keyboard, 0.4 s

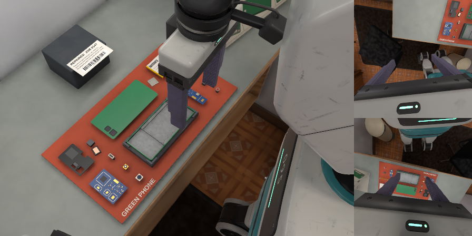R 38 458 309, 1 100 0, -55 1 -84, 88. L -135 474 -3, 0 100 1, 37 0 93, 128. Camera 709, 2 86 51, 100 -2 0

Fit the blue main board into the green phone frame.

R> a31 f30 s11 e16 x9 L> s1
